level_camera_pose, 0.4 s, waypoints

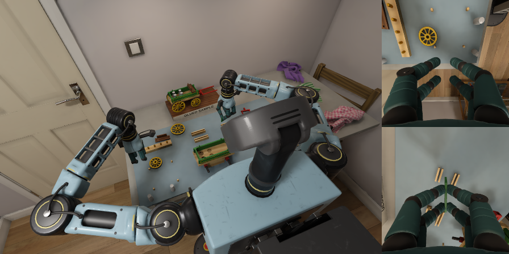R 124 717 723, -2 100 -1, 62 0 -79, 0, tips 19 -5 130, 19 7 130, -19 7 131, -19 -6 130. L -265 644 439, 0 100 0, 31 0 -95, 15, tips 19 15 131, 19 -16 131, -19 -16 131, -19 16 131. Base. Camera 1629, -6 74 67, 100 8 0
R531679431498600499562500421000t500500500i500500500m500500500r500500500 L434661360500600500531500405015t500500500i500500500m500500500r500500500 B500500500

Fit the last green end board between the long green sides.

R530671410500600495598499478000t500529479i500459461m500458460r500541462 Lt500501500
